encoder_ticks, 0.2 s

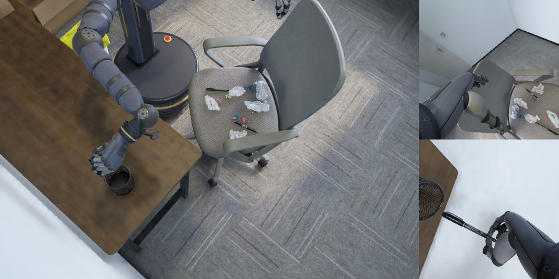R joints 112 57 -124 53 -144 88 -162, 504 -750 989, -67 -64 -37, 69 -72 0, 0, tips 17 36 106, 19 54 108, 6 45 63, -10 42 56, -22 42 51. L joints 101 11 -56 79 58 -110 54, 584 29 1095, 0 0 -100, -100 0 0, 96, tips 15 12 123, 21 -106 124, 4 -106 125, -13 -107 122, -28 -104 102. Torso joints 529. Camera 930 -815 1927, -20 35 -92, 78 63 7
3326,2695,641,2653,406,3050,200,0,17,36,106,19,54,108,6,45,63,-10,42,56,-22,42,51,3195,2177,1410,2950,2703,797,2666,96,15,12,123,21,-106,124,4,-106,125,-13,-107,122,-28,-104,102,529

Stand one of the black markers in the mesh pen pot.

3317,2692,637,2667,398,3060,220,0,19,41,104,20,50,105,6,45,63,-11,42,56,-21,41,52,3195,2177,1410,2950,2703,797,2665,96,15,12,123,21,-106,124,4,-106,125,-13,-107,122,-28,-104,102,529
